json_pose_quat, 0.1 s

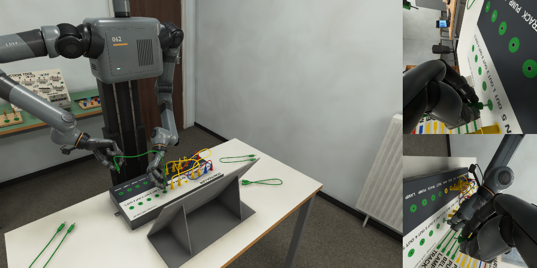R 298 -205 212, 72 18 -67, -25 97 0, 4, tips 17 35 124, 24 56 125, 6 56 125, -14 43 56. L 383 -50 94, 67 13 -73, -25 97 -6, 5, tips 16 -35 124, 24 -56 125, 6 -56 125, -14 -42 57. Base. Camera 1104 -448 763, -68 57 -46, 63 77 2
{"right": {"position": [0.298, -0.205, 0.212], "rotation": [0.403, -0.114, 0.907, 0.049], "gripper": 0.004, "thumb": [0.017, 0.035, 0.124], "index": [0.024, 0.056, 0.125], "middle": [0.006, 0.056, 0.125], "ring": [-0.014, 0.043, 0.056]}, "left": {"position": [0.383, -0.050, 0.094], "rotation": [0.365, -0.129, 0.922, 0.018], "gripper": 0.005, "thumb": [0.016, -0.035, 0.124], "index": [0.024, -0.056, 0.125], "middle": [0.006, -0.056, 0.125], "ring": [-0.014, -0.042, 0.057]}, "base": [0.000, 0.000, 0.000]}

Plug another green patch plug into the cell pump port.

{"right": {"position": [0.299, -0.206, 0.212], "gripper": 0.000, "thumb": [0.017, 0.045, 0.121], "index": [0.024, 0.052, 0.123], "middle": [0.006, 0.049, 0.122], "ring": [-0.013, 0.042, 0.056]}, "left": {"position": [0.383, -0.050, 0.091], "gripper": 0.000, "thumb": [0.018, -0.045, 0.121], "index": [0.023, -0.050, 0.123], "middle": [0.006, -0.052, 0.123], "ring": [-0.013, -0.042, 0.057]}}
